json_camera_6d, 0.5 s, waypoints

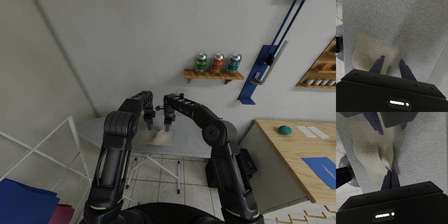R -6 126 820, -8 75 65, 9 -65 76, 2. L -133 104 854, 0 77 64, 9 -64 76, 50. Camera 1559, 0 -76 -65
{"right": {"position": [-0.006, 0.126, 0.820], "rotation": [-0.993, -0.115, 0.016, 0.087, -0.647, 0.758], "gripper": 0.002}, "left": {"position": [-0.133, 0.104, 0.854], "rotation": [-0.996, -0.059, 0.066, 0.088, -0.640, 0.763], "gripper": 0.050}}

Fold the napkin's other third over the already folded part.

{"right": {"position": [-0.005, 0.126, 0.821], "rotation": [-0.993, -0.115, 0.017, 0.088, -0.647, 0.758], "gripper": 0.000}, "left": {"position": [-0.125, 0.112, 0.857], "rotation": [-0.981, -0.126, 0.145, 0.192, -0.637, 0.747], "gripper": 0.047}}
